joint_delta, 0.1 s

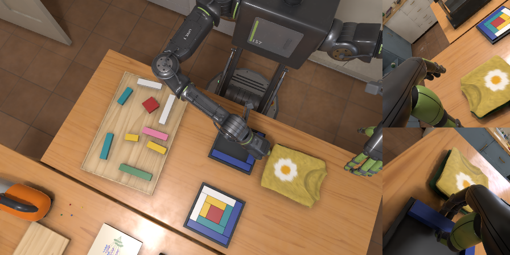R joints 82 16 -88 92 93 -52 -18, 425 109 33, 0 5 -100, 0 100 5, 21, tips 16 28 124, 24 64 125, 7 64 124, -10 43 56, -22 42 51. L joints 4 114 27 119 105 -74 39, 384 329 291, 0 0 -100, -100 0 0, 96, tips 15 12 123, 21 -106 124, 4 -106 125, -13 -107 122, -28 -104 102. Torso joints 369. Base. Camera 692 -32 1014, -24 -12 -96, -41 91 -1

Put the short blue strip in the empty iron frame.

R496501498499498502498485t501511497i499495498m500497499r500500500l501500500
